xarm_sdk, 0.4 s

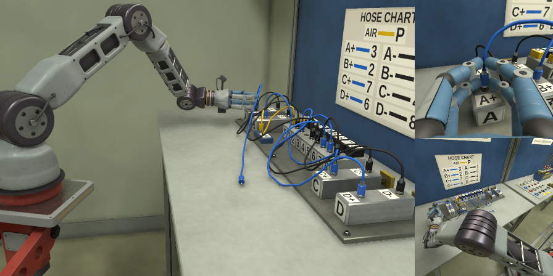R 903 -533 96, 14 -99 -4, -99 -14 1, 1, tips 19 -8 148, 18 9 147, -18 13 146, -18 -12 146. Base. Camera -469 -620 402, 93 18 -32, 19 -98 0
arm.set_servo_cartesian([903.2, -532.6, 96.4, 171.3, -87.5, -73.3])
arm.set_gripper_position(9)
arm.move_thumb(18.5, -8.1, 147.6)
arm.move_index(18.4, 9.2, 147.3)
arm.move_middle(-18.4, 13.0, 145.8)
arm.move_ring(-18.4, -11.8, 146.1)
base.move(0.0, 0.0, 0.0)

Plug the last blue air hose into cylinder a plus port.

arm.set_servo_cartesian([903.3, -532.3, 81.6, 170.6, -87.4, -72.5])
arm.set_gripper_position(0)
arm.move_thumb(18.5, 0.2, 143.6)
arm.move_index(18.4, -1.7, 143.1)
arm.move_middle(-18.4, 6.7, 143.5)
arm.move_ring(-18.4, -5.2, 143.7)
